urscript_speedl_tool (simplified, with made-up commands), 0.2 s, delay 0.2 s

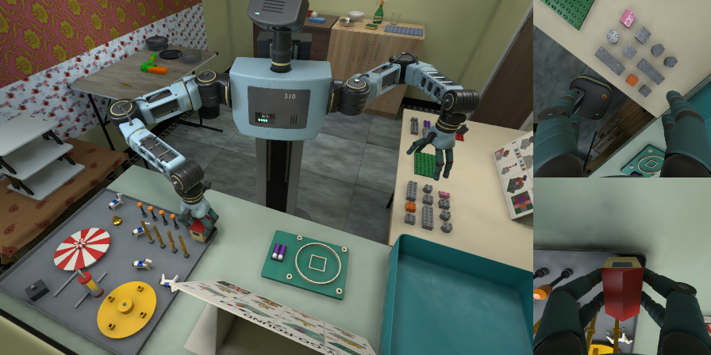R -207 734 546, 1 100 0, 94 -1 -33, 38, tips 19 -27 130, 19 28 131, -19 28 131, -19 -27 131. L 536 598 707, -1 100 0, 29 0 -96, 112, tips 19 66 131, 19 -66 131, -19 -66 131, -19 66 131. Base. Camera 1575, 0 69 73, 100 -1 0

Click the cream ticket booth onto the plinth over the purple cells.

right: speedl(in_tool([-0.004, 0.000, -0.001, 0.00, 0.00, 0.00]), a=5)
right: rq_move(202)
right: set_thumb([0.000, 0.000, 0.000])
right: set_index([0.000, 0.000, 0.000])
right: set_middle([0.000, 0.000, 0.000])
right: set_ring([0.000, 0.000, 0.000])
left: speedl(in_tool([0.000, 0.000, 0.000, 0.00, 0.00, 0.00]), a=5)
left: rq_move(0)
left: set_thumb([0.000, 0.000, 0.000])
left: set_index([0.000, 0.000, 0.000])
left: set_middle([0.000, 0.000, 0.000])
left: set_ring([0.000, 0.000, 0.000])
set_base([0.000, 0.000, 0.00])
